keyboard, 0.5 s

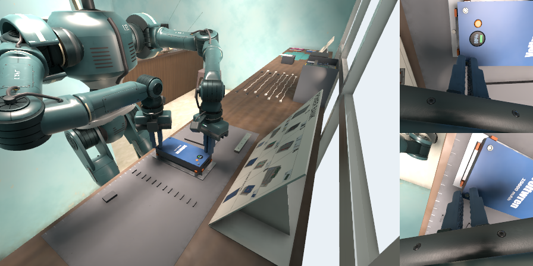R -144 401 544, 0 100 0, 100 0 8, 11. L 37 401 513, 0 100 0, -70 0 71, 6. Base. Camera 462, 1 54 84, 100 -2 0

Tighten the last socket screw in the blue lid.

R> r1 s1 q64 L> a1 s1 e64 x5
